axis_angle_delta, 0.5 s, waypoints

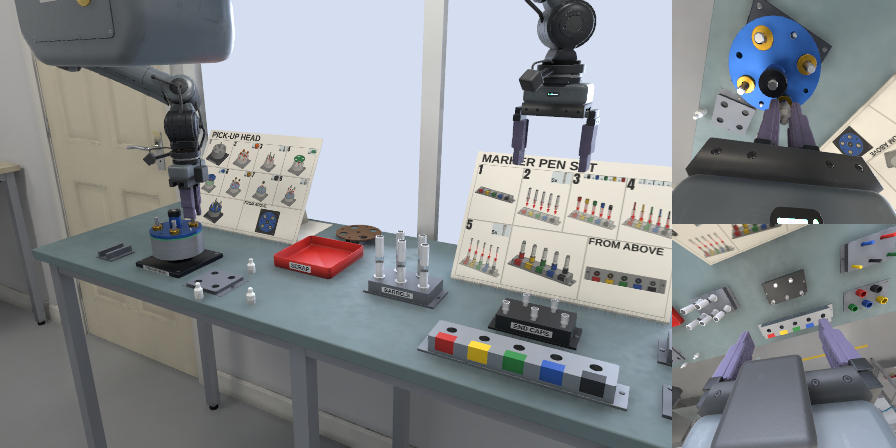R 434 -483 316, 0 0 -100, 0 -100 0, 94. L 282 297 128, 0 0 -100, 91 40 0, 17. Base. Camera -445 -729 496, 74 59 -32, 62 -79 -2

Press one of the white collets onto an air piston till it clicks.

right position: 0.0 0.0 0.0
left position: -0.1 0.0 -0.7; rotation: -0.73 -0.19 -0.65 0.1; gripper: 3.2
base: 0.0 0.0 0.0
